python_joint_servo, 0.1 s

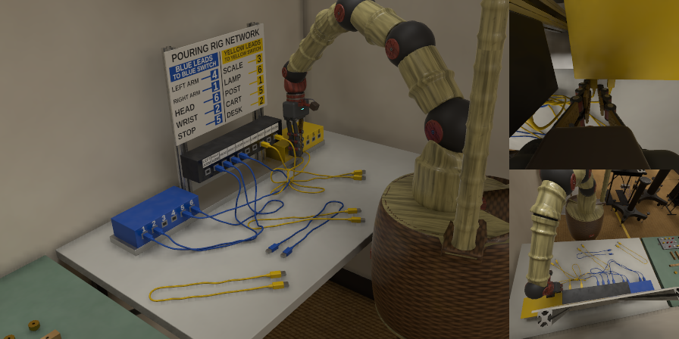R joints 39 47 19 66 4 56 -27, 576 -415 67, -7 13 -99, -26 -96 -11, 14. Torso joints 252. Base. Camera -66 1212 864, 40 -80 -44, -90 -42 -6
arm.servo_j([0.676, 0.819, 0.337, 1.145, 0.075, 0.975, -0.465])
arm.gripper.move(0.014)
torso.move(0.252)
base.move(0.000, 0.000, 0.000)

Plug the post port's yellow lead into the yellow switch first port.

arm.servo_j([0.675, 0.819, 0.340, 1.139, 0.096, 0.941, -0.480])
arm.gripper.move(0.008)
